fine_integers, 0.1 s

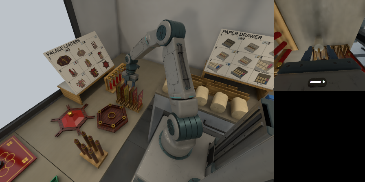R 487 -252 880, 0 20 -98, -100 0 0, 50. Base. Camera 101 339 1525, 34 -63 -70, -87 -49 1
48713,-25180,87958,-21087,21197,2218,5010,0,0,0

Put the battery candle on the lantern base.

48757,-25048,86548,-21094,21189,2204,5010,6,-1,-3
